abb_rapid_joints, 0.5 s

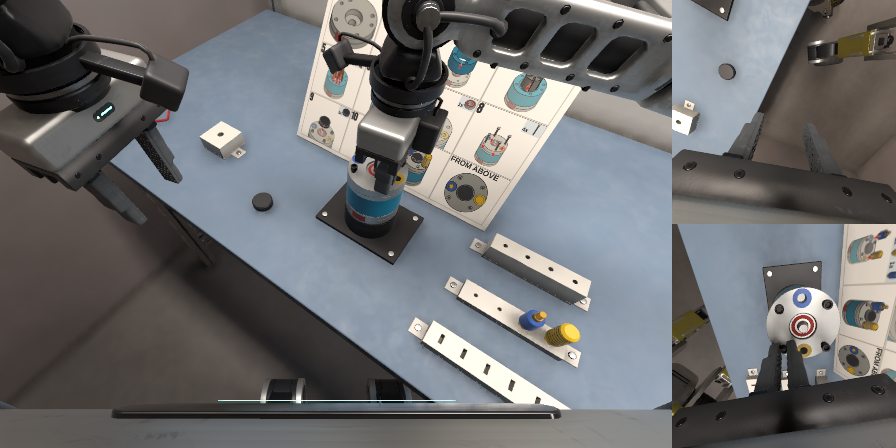R joints 82 28 -78 113 -94 100 21, 372 -65 146, 0 0 -100, 88 -47 0, 9. L joints 106 60 -93 133 -77 93 -38, 313 199 195, 0 0 -100, -93 36 0, 50. Torso joints 388. Base. Head 0 57. Camera 110 0 447, 54 0 -84, 0 -100 0
T_ROB_R: MoveAbsJ [81.7,28.2,-78.3,112.7,-94.1,99.9,21.5], vmax, fine, tool0;
T_ROB_R: g_MoveTo 8.8;
T_ROB_L: MoveAbsJ [105.7,59.6,-92.7,132.7,-76.7,92.6,-38.0], vmax, fine, tool0;
T_ROB_L: g_MoveTo 50.1;
Set_torso [387.8];
Set_base [0.0,0.0,0.0];
Set_head [0.0,57.3];

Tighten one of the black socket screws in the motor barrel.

T_ROB_R: MoveAbsJ [80.6,27.8,-77.1,112.6,-94.7,101.0,66.8], vmax, fine, tool0;
T_ROB_R: g_MoveTo 6.9;
Set_base [0.1,0.0,0.0];
Set_head [0.0,57.2];
